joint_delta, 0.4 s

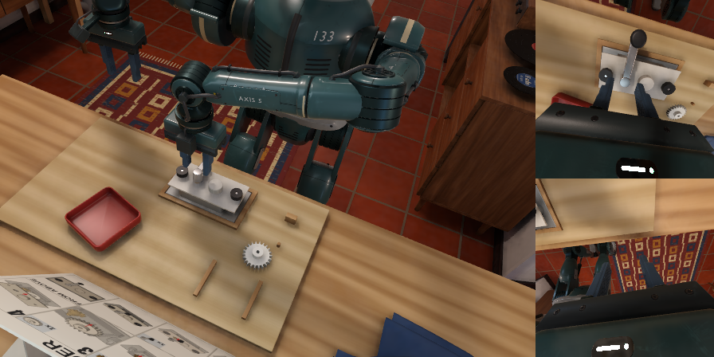R joints 133 83 -107 131 -68 106 44, 293 -327 172, 0 0 -100, 11 -99 0, 50. L joints 109 -1 -102 86 110 -80 83, 399 -85 96, 0 0 -100, 0 100 0, 37. Torso joints 359. Base. Camera 875 207 737, -62 -17 -77, -39 91 11

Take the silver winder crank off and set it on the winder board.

R499500500500500500500500 L477499484508477521507500 B500500500
